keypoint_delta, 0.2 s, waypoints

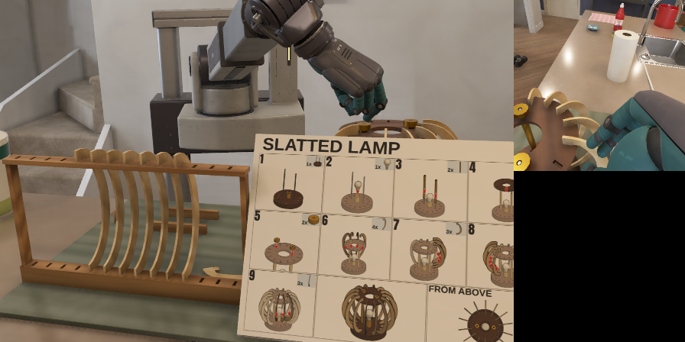R 165 197 936, 15 88 46, 87 10 -48, 14, tips 15 33 122, 24 62 123, 7 62 123, -9 31 78, -18 32 70. Base. Camera 1412, -1 30 95, 100 3 0

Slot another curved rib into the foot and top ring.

R454493499518495504494500503t500504499i500497499m500498500r500500499l500500500
